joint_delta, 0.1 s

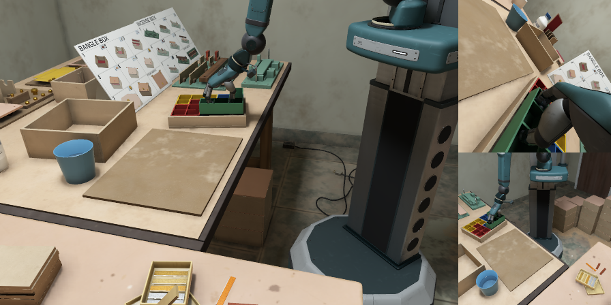R joints 44 53 117 -26 -15, 425 -348 76, -10 -12 -99, 85 -53 -2, 46, tips 15 16 124, 22 77 125, 4 77 125. Torso joints 749. Base. Camera 982 706 555, -42 -76 -49, -87 50 -3

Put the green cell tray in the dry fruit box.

R500499500500500485t506543485i499471492m500484495 B500500500
